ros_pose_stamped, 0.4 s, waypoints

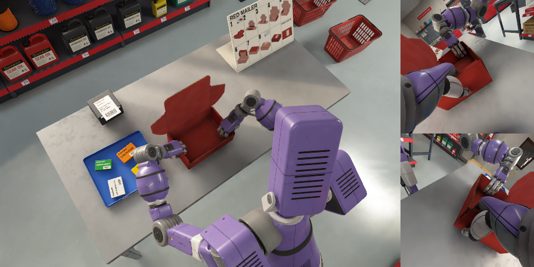R 447 -171 25, -1 0 -100, -1 100 0, 4, tips 15 37 123, 22 55 125, 4 57 124, -12 58 120. L 485 90 31, -1 -13 -99, 0 99 -13, 4, tips 16 -53 122, 21 -72 125, 4 -71 125, -13 -72 121. Base. Camera 89 331 1235, 32 -29 -90, -58 -81 6
right_pose: {position: {x: 0.4472, y: -0.1713, z: 0.0251}, orientation: {x: 0.003, y: -1.000, z: -0.001, w: 0.002}}
right_gripper: {position: 0.0037}
right_thumb: {thumb_x: 0.0153, thumb_y: 0.0372, thumb_z: 0.1232}
right_index: {index_x: 0.0220, index_y: 0.0552, index_z: 0.1252}
right_middle: {middle_x: 0.0040, middle_y: 0.0565, middle_z: 0.1243}
right_ring: {ring_x: -0.0121, ring_y: 0.0575, ring_z: 0.1201}
left_pose: {position: {x: 0.4849, y: 0.0902, z: 0.0312}, orientation: {x: -0.003, y: -0.998, z: 0.065, w: 0.003}}
left_gripper: {position: 0.0036}
left_thumb: {thumb_x: 0.0159, thumb_y: -0.0532, thumb_z: 0.1224}
left_index: {index_x: 0.0207, index_y: -0.0720, index_z: 0.1254}
left_middle: {middle_x: 0.0042, middle_y: -0.0715, middle_z: 0.1253}
left_ring: {ring_x: -0.0128, ring_y: -0.0717, ring_z: 0.1212}
base: {forward: 0.0000, left: 0.0000, turn_left: 0.000}

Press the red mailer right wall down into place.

right_pose: {position: {x: 0.4475, y: -0.1712, z: 0.0226}, orientation: {x: 0.004, y: -1.000, z: -0.001, w: 0.003}}
right_gripper: {position: 0.0000}
right_thumb: {thumb_x: 0.0170, thumb_y: 0.0610, thumb_z: 0.1129}
right_index: {index_x: 0.0197, index_y: 0.0357, index_z: 0.1154}
right_middle: {middle_x: 0.0044, middle_y: 0.0523, middle_z: 0.1221}
right_ring: {ring_x: -0.0121, ring_y: 0.0551, ring_z: 0.1203}
left_pose: {position: {x: 0.4846, y: 0.0899, z: 0.0280}, orientation: {x: 0.000, y: -0.998, z: 0.066, w: 0.002}}
left_gripper: {position: 0.0006}
left_thumb: {thumb_x: 0.0187, thumb_y: -0.0783, thumb_z: 0.1083}
left_index: {index_x: 0.0213, index_y: -0.0636, index_z: 0.1230}
left_middle: {middle_x: 0.0049, middle_y: -0.0595, middle_z: 0.1209}
left_ring: {ring_x: -0.0126, ring_y: -0.0653, ring_z: 0.1195}
base: {forward: -0.0002, left: -0.0002, turn_left: 0.000}
